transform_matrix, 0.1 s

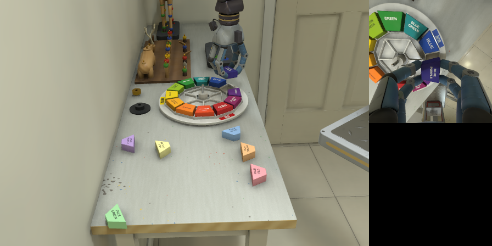R 800 14 87, 0 0 -100, -1 -100 0, 33, tips 19 -24 146, 18 25 146, -18 24 146, -18 -24 146. Base. Camera 14 685 550, 71 -45 -54, -56 -83 -5
matrix: 1.000 -0.010 -0.002 0.800 -0.010 -1.000 0.003 0.014 -0.002 -0.003 -1.000 0.087; gripper: 0.033; thumb: 0.019 -0.024 0.146; index: 0.018 0.025 0.146; middle: -0.018 0.024 0.146; ring: -0.018 -0.024 0.146
base: 0.000 0.000 0.000

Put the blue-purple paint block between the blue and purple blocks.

matrix: 0.999 -0.045 0.005 0.800 -0.045 -0.999 -0.003 0.010 0.005 0.002 -1.000 0.068; gripper: 0.019; thumb: 0.018 -0.018 0.143; index: 0.018 0.014 0.143; middle: -0.018 0.015 0.143; ring: -0.018 -0.013 0.142
